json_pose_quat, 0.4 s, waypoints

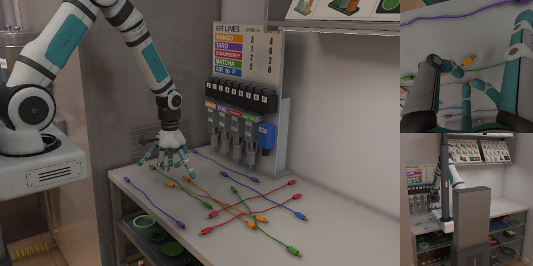R 508 72 70, 0 0 -100, 90 43 0, 22, tips 0 -20 131, 109 -35 133, 11 15 131, -11 15 131, -111 -36 131. Base. Camera -84 -932 594, 55 77 -32, 81 -58 0
{"arm": {"position": [0.508, 0.072, 0.070], "rotation": [0.001, -0.534, -0.846, 0.002], "gripper": 0.022, "thumb": [0.000, -0.020, 0.131], "index": [0.109, -0.035, 0.133], "middle": [0.011, 0.015, 0.131], "ring": [-0.011, 0.015, 0.131], "little": [-0.111, -0.036, 0.131]}, "base": [0.000, 0.000, 0.000]}

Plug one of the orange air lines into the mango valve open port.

{"arm": {"position": [0.504, 0.079, 0.054], "rotation": [0.002, -0.530, -0.848, 0.002], "gripper": 0.028, "thumb": [0.000, -0.022, 0.132], "index": [0.114, -0.037, 0.129], "middle": [0.013, 0.018, 0.132], "ring": [-0.013, 0.017, 0.132], "little": [-0.113, -0.037, 0.129]}}
